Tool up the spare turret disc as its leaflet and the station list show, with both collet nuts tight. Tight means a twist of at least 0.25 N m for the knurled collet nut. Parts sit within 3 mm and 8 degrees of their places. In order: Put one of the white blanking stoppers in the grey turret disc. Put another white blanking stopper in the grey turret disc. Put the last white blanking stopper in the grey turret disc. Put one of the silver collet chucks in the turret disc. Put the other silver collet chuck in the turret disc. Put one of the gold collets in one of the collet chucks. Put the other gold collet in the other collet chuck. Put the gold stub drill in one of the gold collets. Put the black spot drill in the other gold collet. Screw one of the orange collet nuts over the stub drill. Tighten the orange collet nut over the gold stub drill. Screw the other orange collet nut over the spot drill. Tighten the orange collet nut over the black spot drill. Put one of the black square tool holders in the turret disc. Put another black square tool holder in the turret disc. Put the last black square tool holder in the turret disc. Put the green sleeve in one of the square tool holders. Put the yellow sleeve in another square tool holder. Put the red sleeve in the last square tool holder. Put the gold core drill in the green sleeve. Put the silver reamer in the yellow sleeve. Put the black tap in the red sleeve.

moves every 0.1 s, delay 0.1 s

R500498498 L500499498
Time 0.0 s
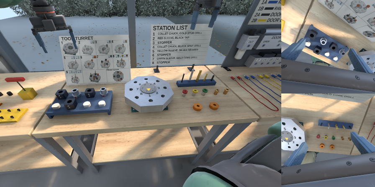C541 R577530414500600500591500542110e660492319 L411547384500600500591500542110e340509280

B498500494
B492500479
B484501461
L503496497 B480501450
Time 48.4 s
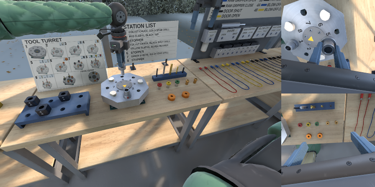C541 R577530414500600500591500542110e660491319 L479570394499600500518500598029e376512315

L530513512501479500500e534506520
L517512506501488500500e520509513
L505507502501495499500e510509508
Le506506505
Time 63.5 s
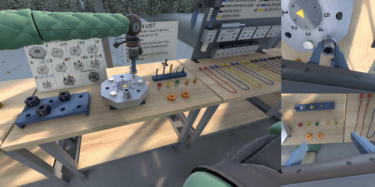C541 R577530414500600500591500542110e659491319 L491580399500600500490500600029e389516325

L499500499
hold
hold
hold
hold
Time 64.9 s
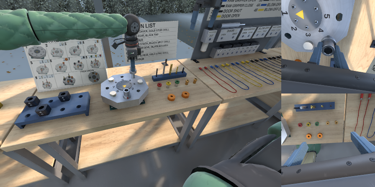C541 R577530414500600500591500542110e659491319 L490580398501600502489498599029e387516323

L500501497498502501500
L499500497
L499500498499499500500
L499500498499497500500
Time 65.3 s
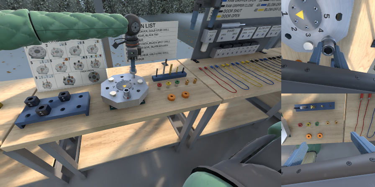C541 R577530414500600500591500542110e659491319 L491580399500600501491499600029e388517324

L499501497499497500500
L500501497499500500500
L500500498499503500500
hold
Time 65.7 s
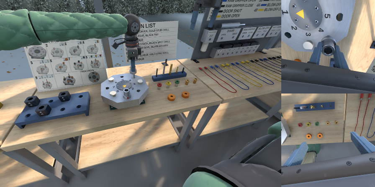C541 R577530414500600500591500542110e659491319 L491580399501600501488499599029e388517324

L500501497
L500501497500498500500
L500500497500497500500
L500500498499499500500
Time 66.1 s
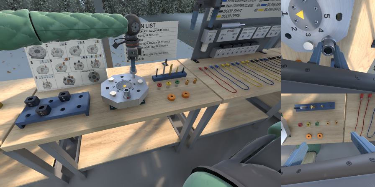C541 R577530414500600500591500542110e660491319 L491580399500600501490499599029e388517324

L500500497499502500500
L500500497499503500500
L499501497
L498500497499498499500
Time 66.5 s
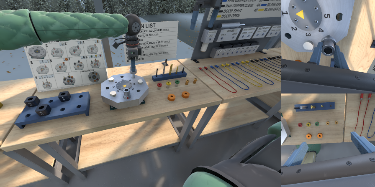C541 R577530414500600500591500542110e659491319 L491580398500600501490499600029e388517324

L499500497499496499500
L499500498499498500500
L499501498499502501500
L499501498499504500500
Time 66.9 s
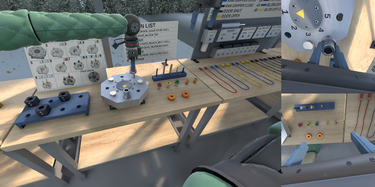C541 R577530414500600500591500542110e660491319 L491580399501600501488499599029e388517324

L499500498
L499500499499499500500
L500500499499496501500
hold
